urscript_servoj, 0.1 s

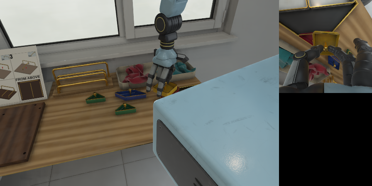R joints 19 58 8 107 -23 17 -105, 658 -129 136, 0 0 -100, -39 92 0, 9, tips 0 -17 175, 30 95 176, 0 16 177, -30 94 176. Torso joints 752. Camera 63 298 611, 72 -35 -60, -46 -89 -4
servoj([0.3245, 1.0093, 0.1375, 1.8589, -0.4001, 0.3033, -1.8349])
rq_move(240)
set_thumb([0.000, -0.017, 0.175])
set_index([0.030, 0.095, 0.176])
set_middle([0.000, 0.016, 0.177])
set_ring([-0.030, 0.094, 0.176])
set_torso([0.752])

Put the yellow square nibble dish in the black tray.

servoj([0.4067, 1.0168, 0.1474, 1.8440, -0.4202, 0.3144, -1.9474])
rq_move(255)
set_thumb([0.000, 0.001, 0.168])
set_middle([0.000, -0.011, 0.165])
set_torso([0.754])
